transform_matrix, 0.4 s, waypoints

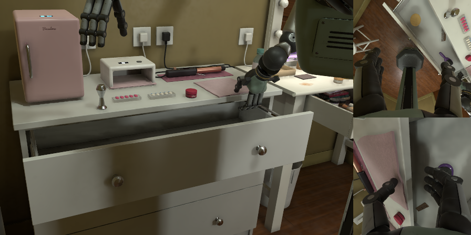R 292 -510 186, 44 -41 -80, -59 53 -61, 58, tips 0 -42 145, 23 34 147, 0 34 147, -23 34 147. L 561 -3 473, 0 0 -100, 0 -100 0, 126, tips 0 76 145, 23 -74 147, 0 -74 147, -23 -74 147. Camera 116 753 624, 30 -87 -39, -94 -34 4
right matrix: -0.675 -0.589 0.443 0.292 -0.738 0.534 -0.414 -0.510 0.007 -0.606 -0.795 0.186; gripper: 0.058; thumb: 0.000 -0.042 0.145; index: 0.023 0.034 0.147; middle: 0.000 0.034 0.147; ring: -0.023 0.034 0.147
left matrix: 1.000 0.000 -0.002 0.561 0.000 -1.000 0.002 -0.003 -0.002 -0.002 -1.000 0.473; gripper: 0.126; thumb: 0.000 0.076 0.145; index: 0.023 -0.074 0.147; middle: 0.000 -0.074 0.147; ring: -0.023 -0.074 0.147

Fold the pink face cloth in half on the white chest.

right matrix: -0.673 -0.595 0.439 0.278 -0.739 0.536 -0.407 -0.498 0.007 -0.599 -0.801 0.185; gripper: 0.049; thumb: 0.000 -0.033 0.144; index: 0.023 0.035 0.147; middle: 0.000 0.035 0.147; ring: -0.023 0.035 0.147
